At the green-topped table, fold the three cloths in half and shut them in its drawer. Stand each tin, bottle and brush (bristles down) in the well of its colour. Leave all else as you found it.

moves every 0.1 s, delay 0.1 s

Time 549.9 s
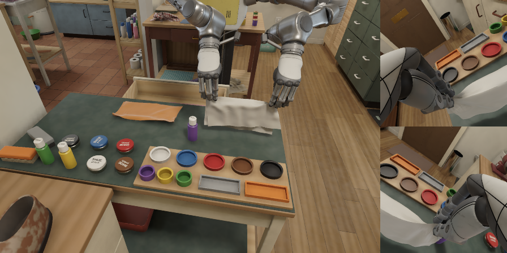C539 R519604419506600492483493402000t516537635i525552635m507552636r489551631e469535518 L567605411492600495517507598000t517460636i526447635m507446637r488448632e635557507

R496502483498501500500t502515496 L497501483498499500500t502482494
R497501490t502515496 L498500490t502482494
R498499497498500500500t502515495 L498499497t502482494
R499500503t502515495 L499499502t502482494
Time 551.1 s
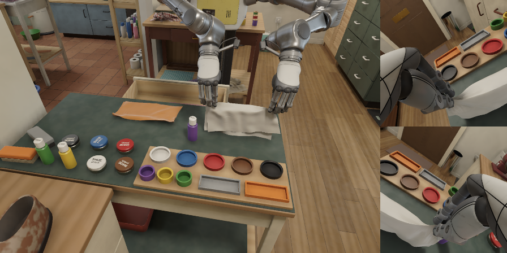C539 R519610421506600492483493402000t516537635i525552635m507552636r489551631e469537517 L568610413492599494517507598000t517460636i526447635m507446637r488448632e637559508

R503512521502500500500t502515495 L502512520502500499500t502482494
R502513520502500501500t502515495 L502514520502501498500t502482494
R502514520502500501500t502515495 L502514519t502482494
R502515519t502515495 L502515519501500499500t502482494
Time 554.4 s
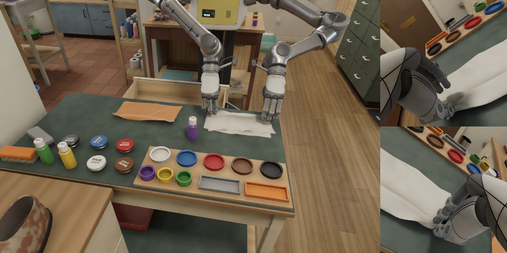C539 R523637446505600499483500402000t516537635i525552635m507552636r489551631e466540517 L571633435492598480517521596029t515472634i525427635m507427635r488427632e652578521

Rt502515495 L500498503501500500500t500498500i500502500m500502500r500502500
Rt502515495 L499495508505500501500t501494499m500501500r500505500
Rt502515496 L498493513509501501500t500498500i500500501r500501500
Rt502515496 L497493516510501499500t501496500i500502500m500504500r500503500e498482494
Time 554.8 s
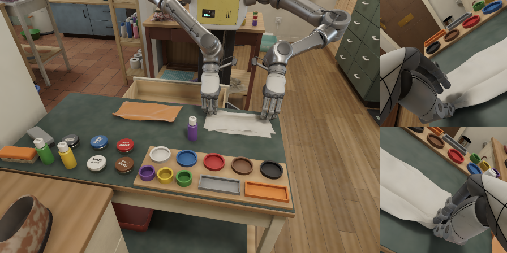C539 R523637446505600499483500402000t516537635i525552635m507552636r489551631e466540517 L571633438491598485516516597024t515468634i525428635m507428635r488430632e653577521

Rt502515495 L495496516509500498500t500497500i500505500m500505500r500504500e496487494
Rt502515495 L496500515507500499500t501496500i500506500m500505500e497492496
Rt502515495 L497503512504500499500t500501500i500501500m500501500
Rt502515496 L499505506502500499500t500496499i500502499m500501499
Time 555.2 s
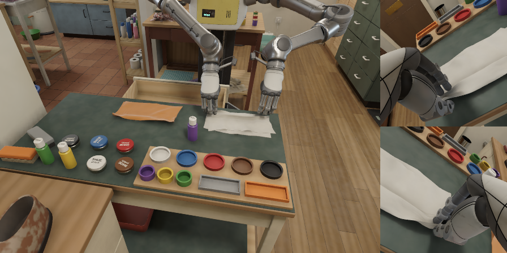C539 R523637446505600499483500402000t516537635i525552635m507552636r489551631e466540517 L569632444492600497517505598016t516465634i525433636m507433635r488434632e653571519

Rt502515496 L499506501t500501500i500501500m499500500r500499500
Rt502515495 L499507498i500501500m500500501
Rt502515495 L499507497t499504500i500497500m500497500r500496500
Rt502515495 L498507497i500497500
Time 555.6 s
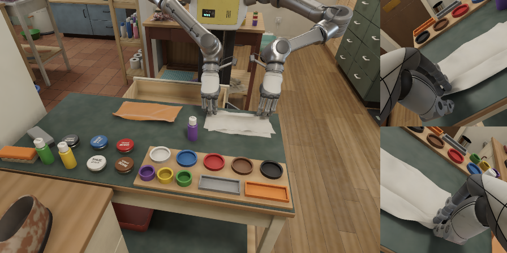C539 R523637446505600499483500402000t516537635i525552635m507552636r489551631e466540517 L569635444493600498517503598016t516466634i525434635m506433636r488433632e652572519

Rt502515496 L498506497t500503500i500497500m500496500r500497500
Rt502515496 L499506499i500498500m500495502r500498500
Rt502515495 L500506500m500495502
Rt502515495 Lm500497501
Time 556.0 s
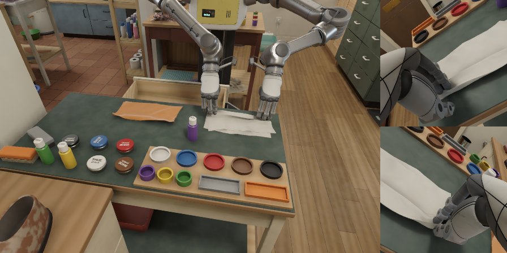C539 R523637446505600499483500402000t516537635i525552635m507552636r489551631e466540517 L569638443493600498517504598023t515469634i525430635m506429635r488429631e651574519

Rt502515495 Lm500499500
Rt502515496
Rt502515496 Lm500501500
Rt502515495 L500500502
Rt502515495 L500499505m500501500
Rt502515495 L500498507m500501500
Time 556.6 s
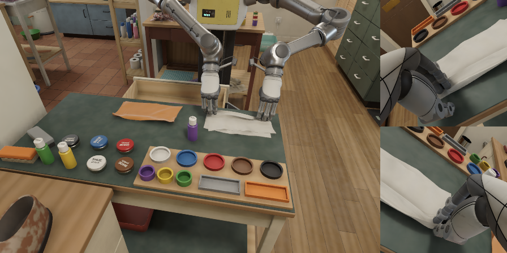C539 R523637446505600499483500402000t516537635i525552635m507552636r489551631e466540517 L569638443493600498517504598024t515469634i525429635m506428635r488429631e651575519

Rt502515496 L500498508
Rt502515496 L500498508i500500501m500501500
Rt502515495 L500498508
Rt502515495 L500497507m500502499
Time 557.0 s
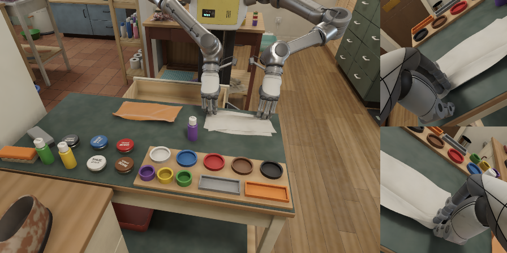C539 R523637446505600499483500402000t516537635i525552635m507552636r489551631e466540517 L569638445493600498517504598024t515469634i525429636m506429636r488429631e653574520

Rt502515495 L500495506i500501499
Rt502515496 L500493504
Rt502515496 L500491501m500501500
Rt502515495 L499490497t500501500i500498500m500499500r500499500
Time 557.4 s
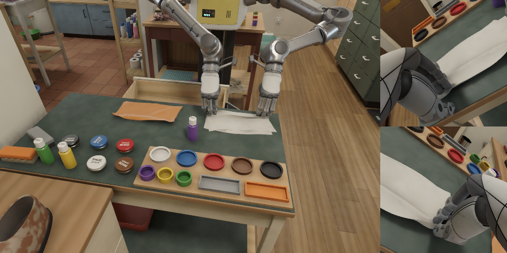C539 R523637446505600499483500402000t516537635i525552635m507552636r489551631e466540517 L570636448493600498517504598023t515469634i525430635m506430635r488429631e654574521

Rt502515495 L498491493
Rt502515495 L498494493m500498500
Rt502515496
Rt502515496
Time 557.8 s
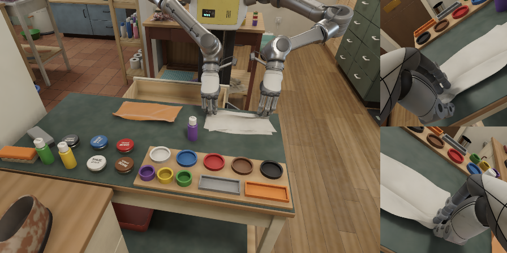C539 R523637446505600499483500402000t516537635i525552635m507552636r489551631e466540517 L569633445493600498517503598025t515470634i525428635m506429635r488428631e653572519

Rt502515495 L499499501
Rt502515495
Rt502515495 L499500500498500500500t500501500
Rt502515495 L498503499496500501500
Rt502515496 L497506499495500501500
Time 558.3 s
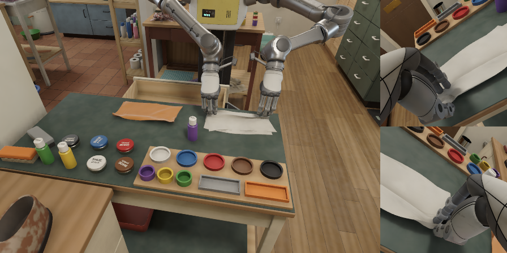C539 R523637446505600499483500402000t516537635i525552635m507552636r489551631e466540517 L569633445493600497517504598026t515470634i525428635m506428635r488428631e653572519

Rt502515496 L498508500
Rt502515496 L499508501e497505499
Rt502515495 L499506501
Rt502515495 L499503501
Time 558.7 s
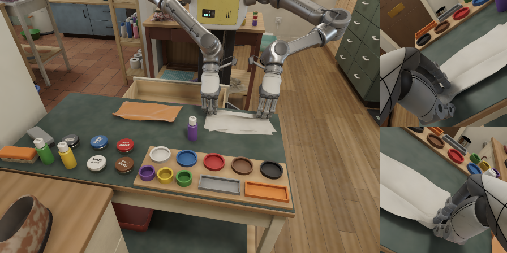C539 R523637446505600499483500402000t516537635i525552635m507552636r489551631e466540517 L569637444492599493517509598026t515471634i525428635m506428635r488428631e653576520

Rt502515495
Rt502515495
Rt502515495 Lt500499500i500501500r500502500
Rt502515496 Lr500504500
Rt502515496 Lt500494499i500503499m500501500r500505500
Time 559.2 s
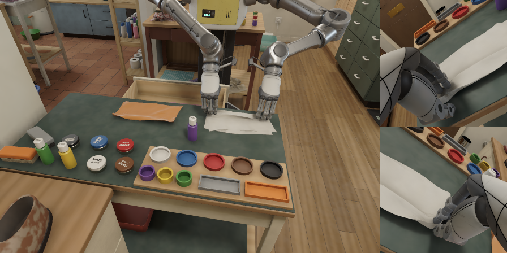C539 R523637446505600499483500402000t516537635i525552635m507552636r489551631e466540517 L569638444492599493517509598026t515470634i525429635m506428635r488428632e652576520

Rt502515496 Lt500499500i500501500r500501500
Rt502515495 Lt500498500i500501500r500502500
Rt502515495 Lt500502501i500499501r500498500
Rt502515495 Lt500499500i499500500r500501500
Rt502515495 Lt500495499i500503499m500502500r500504499
Rt502515495 L499499500t500498500i500503500r500502500
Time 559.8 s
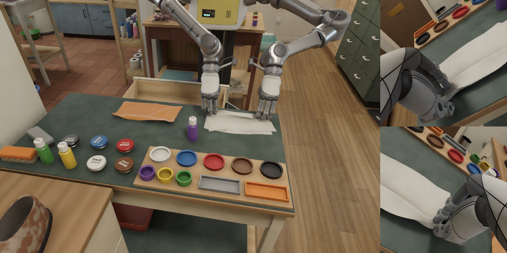C539 R523637446505600499483500402000t516537635i525552635m507552636r489551631e466540517 L569638444492599493517509598022t516468634i524430635m506429635r488430632e652576520

Rt502515496 Li501500500m500499500r500503500
Rt502515496 Lt500496499i500502500m500501500r500503500
Rt502515496 Lt500500501i500501500m500502500r500500499
Rt502515495 Lt500498500m500501500r500502500
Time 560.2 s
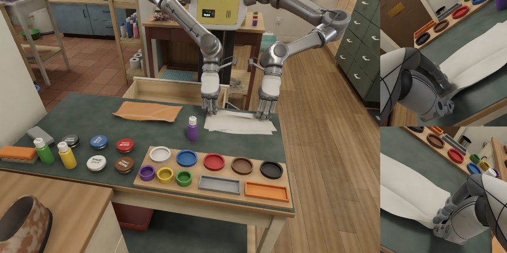C539 R523637446505600499483500402000t516537635i525552635m507552636r489551631e466540517 L569638443492599493517509598016t516464633i525433635m506431635r488434632e652576520

Rt502515495 Lt500502501r500498500
Rt502515495 Lt500499499r500501500
Rt502515495 Lt500494499i500503500m500502500r500503500
Rt502515496 Lt500499500i500502500r500502500
Rt502515496 Lt500501500i500499500m500499500r500502500
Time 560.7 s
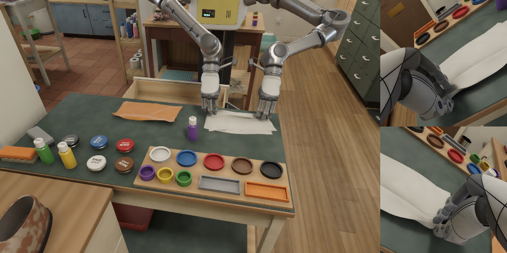C539 R523637446505600499483500402000t516537635i525552635m507552636r489551631e466540517 L569638444492599493517509598012t517462634i525434635m506432635r488435632e652576520

Rt502515495 Lt500497499i500502499m500501500r500503500
Rt502515495 Lt500499500i500503500m500502500r500502500
Rt502515495 Lt500498501m500504501
Rt502515496 Lm500504500
Rt502515496 Lt499500500m500501500r500502500
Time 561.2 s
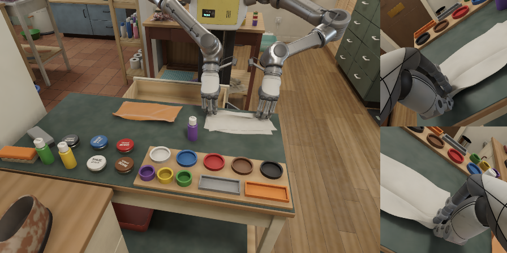C539 R523637446505600499483500402000t516537635i525552635m507552636r489551631e466540517 L569638444492599493517509598009t517461634i525437635m506434635r488437632e652576520

Rt502515495 Lt500494498i499504499m500502499r500505500
Rt502515495 Lt500499500i500501500m500501500r500502500
Rt502515495 L499499500t500501500i500499500m500499500r500502499
Rt502515496 Lt500498500i500501500m500501500r500502499
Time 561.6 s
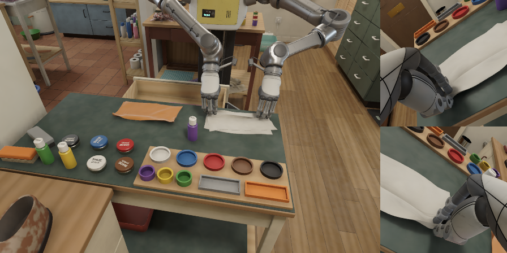C539 R523637446505600499483500402000t516537635i525552635m507552636r489551631e466540517 L569638443492599493517509598004t517458633i524439635m506437635r488440632e652576520

Rt502515496 Lt500501500i500500501
Rt502515495 Lt500497500i500504500m500504500r500505500
Rt502515495 Lt500498501i500505500m500504500r500505500
Rt502515495 Li500506500m500504501r500505500
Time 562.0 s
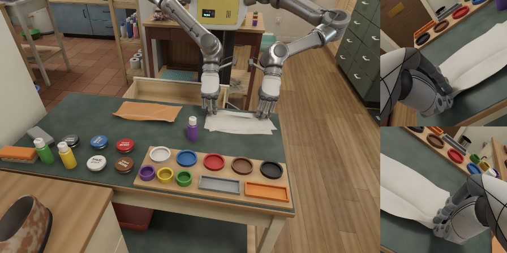C539 R523637446505600499483500402000t516537635i525552635m507552636r489551631e466540517 L569638443492599493517509598004t517459634i525439636m506438635r488442631e652576520

Rt502515495 Lt501496500i500505500m500504500r500505500
Rt502515496 Lt501494500i500507499m500505500
Rt502515496 Li500507498m500506500
Rt502515496 Lt501495499
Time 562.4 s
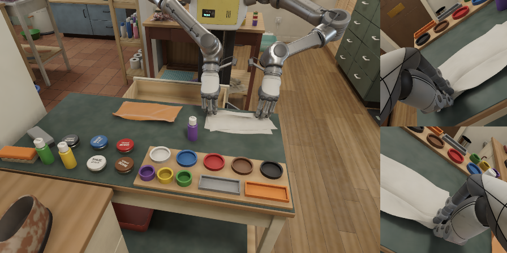C539 R523637446505600499483500402000t516537635i525552635m507552636r489551631e466540517 L569637443492599492517509598000t517457635i526443637m506443636r488446632e652576520

Rt502515495 Lt501491498i498506498m500502499
Rt502515495 Lt502485496i497508497m500503498
Rt502515495 Lt502481494i497510496m500504497
Rt502515495 Lt502481494
Rt502515495 Lt502481494
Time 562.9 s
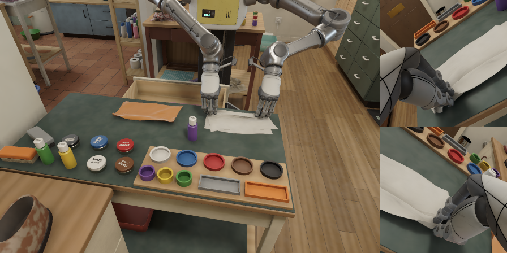C539 R523637446505600499483500402000t516537635i525552635m507552636r489551631e466540517 L568637443492599492517509598000t517458636i526445636m507447635r488447632e652576520

Rt502515496 Lt502481494
Rt502515496 Lt502481494
Rt502515496 Lt502481494
R499497502t502515495 L500497500t502481494
R499494503499500499500t502515495 L500494500502500500500t502481494
R500489504t502515495 L500489499503500499500t502481494
R500484505499500499500t502515495 L499483498504500499500t502482494
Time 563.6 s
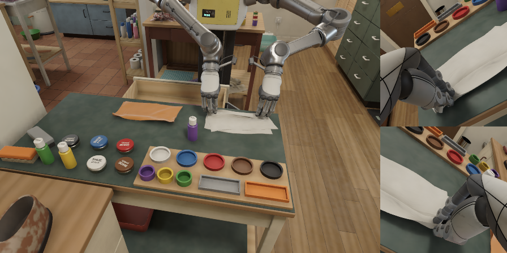C539 R523635446505600498483499401000t516537635i525552635m507552636r489551631e466539518 L569636443492600495517507598000t517457636i526446636m507448634r488448632e652575520

R499480504499500499500t502515496e499487502 L499478498504500499500t502482494
R500477504t502515496 L499476498503500500500t502482494
R500474503500500499500t502515496 L499473498502500500500t502482494
R499473502t502515495 L499472498502500500500t502482494
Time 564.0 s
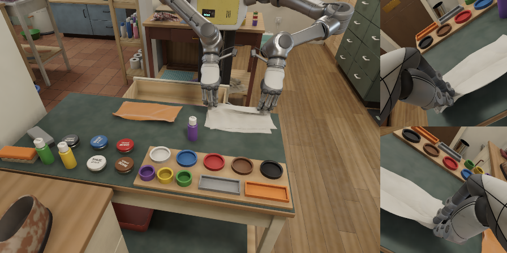C539 R523628447506600497483498402000t516537635i525552635m507552636r489551631e464532519 L569629442492600499517502598000t517457636i526446636m507449634r488449632e651569518

R498473501501500499500t502515495 L499471498t502482494
R499473501t502515495 L499471497501500501500t502482494e497483496
R499474501501500499500t502515495 L498473499t502482494e498482497
R498477503t502515496 L498476502t502482494
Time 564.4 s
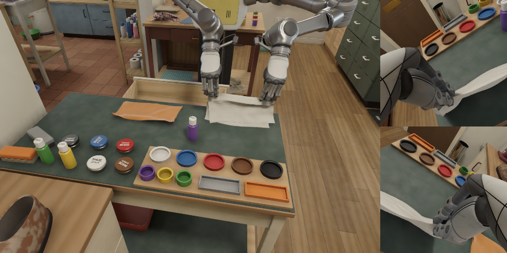C539 R523617447507600498483499402000t516537635i525552635m507552636r489551631e462526521 L569617441492600501517500599000t517457636i526446636m507449634r488449632e651562517

R495479507t502515496 L495478506t502482494
R492480511t502515496 L492479509t502482494
R489483514t502515495 L489483513t502482494
R488485516t502515495 L487485514t502482494
